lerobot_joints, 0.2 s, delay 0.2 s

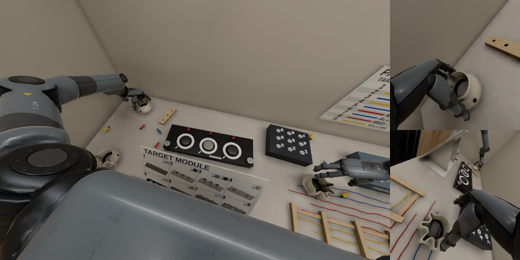R joints 45 102 -91 84 -24 64 52, 391 -469 133, 0 0 -100, 8 100 0, 96, tips 17 -13 122, 29 102 125, 6 107 125, -13 40 67. L joints 50 75 -80 63 133 -28 -47, 591 529 48, 0 0 -100, -95 32 0, 71, tips 17 12 122, 29 -106 124, 6 -44 74, -13 -40 67. Torso joints 727. Base. Head 17 57. Camera 117 20 668, 52 16 -84, 29 -96 0
{"right_j1.pos": 45.0, "right_j2.pos": 102.2, "right_j3.pos": -91.2, "right_j4.pos": 84.3, "right_j5.pos": -24.1, "right_j6.pos": 63.5, "right_j7.pos": 52.3, "right_grip.pos": 100, "right_thumb_x.pos": 16.7, "right_thumb_y.pos": -12.9, "right_thumb_z.pos": 121.8, "right_index_x.pos": 28.6, "right_index_y.pos": 101.8, "right_index_z.pos": 124.9, "right_middle_x.pos": 5.6, "right_middle_y.pos": 106.9, "right_middle_z.pos": 124.6, "right_ring_x.pos": -13.1, "right_ring_y.pos": 40.2, "right_ring_z.pos": 66.6, "left_j1.pos": 50.4, "left_j2.pos": 75.1, "left_j3.pos": -80.5, "left_j4.pos": 62.8, "left_j5.pos": 133.3, "left_j6.pos": -28.0, "left_j7.pos": -47.1, "left_grip.pos": 74, "left_thumb_x.pos": 16.7, "left_thumb_y.pos": 12.4, "left_thumb_z.pos": 122.0, "left_index_x.pos": 29.0, "left_index_y.pos": -105.6, "left_index_z.pos": 123.6, "left_middle_x.pos": 5.6, "left_middle_y.pos": -43.8, "left_middle_z.pos": 74.4, "left_ring_x.pos": -13.1, "left_ring_y.pos": -39.9, "left_ring_z.pos": 66.9, "t1.pos": 726.6, "forward.pos": 0.0, "left.pos": 0.0, "turn_left.pos": 0.0, "pan.pos": 17.2, "tilt.pos": 57.3}

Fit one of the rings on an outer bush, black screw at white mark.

{"right_j1.pos": 45.0, "right_j2.pos": 102.1, "right_j3.pos": -91.2, "right_j4.pos": 84.3, "right_j5.pos": -24.2, "right_j6.pos": 63.5, "right_j7.pos": 52.4, "right_grip.pos": 100, "right_thumb_x.pos": 16.6, "right_thumb_y.pos": -12.7, "right_thumb_z.pos": 122.0, "right_index_x.pos": 29.5, "right_index_y.pos": 105.8, "right_index_z.pos": 123.0, "right_middle_x.pos": 5.6, "right_middle_y.pos": 107.0, "right_middle_z.pos": 124.6, "right_ring_x.pos": -13.2, "right_ring_y.pos": 40.2, "right_ring_z.pos": 66.2, "left_j1.pos": 49.1, "left_j2.pos": 73.5, "left_j3.pos": -79.2, "left_j4.pos": 60.9, "left_j5.pos": 133.6, "left_j6.pos": -28.0, "left_j7.pos": -48.4, "left_grip.pos": 73, "left_thumb_x.pos": 16.8, "left_thumb_y.pos": 12.7, "left_thumb_z.pos": 121.9, "left_index_x.pos": 28.9, "left_index_y.pos": -105.7, "left_index_z.pos": 124.0, "left_middle_x.pos": 5.6, "left_middle_y.pos": -43.8, "left_middle_z.pos": 74.5, "left_ring_x.pos": -13.3, "left_ring_y.pos": -39.9, "left_ring_z.pos": 66.2, "t1.pos": 726.5, "forward.pos": 0.0, "left.pos": 0.0, "turn_left.pos": 0.0, "pan.pos": 17.1, "tilt.pos": 57.3}
